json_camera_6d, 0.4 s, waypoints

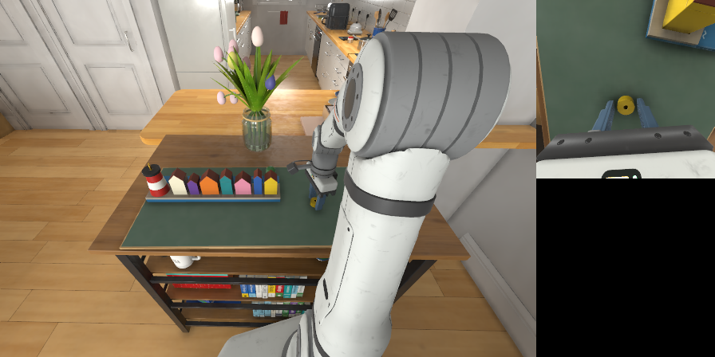R 150 70 711, 0 74 67, -26 -64 72, 40. Base. Head -15 42. Camera 553, 0 -74 -67
{"arm": {"position": [0.150, 0.070, 0.711], "rotation": [-0.966, 0.173, -0.193, -0.259, -0.645, 0.719], "gripper": 0.040}, "base": [0.000, 0.000, 0.000], "head": [-0.263, 0.732]}

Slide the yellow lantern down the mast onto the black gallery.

{"arm": {"position": [0.150, 0.070, 0.712], "rotation": [-0.966, 0.173, -0.193, -0.259, -0.646, 0.718], "gripper": 0.018}, "base": [0.000, 0.000, 0.000], "head": [-0.263, 0.732]}
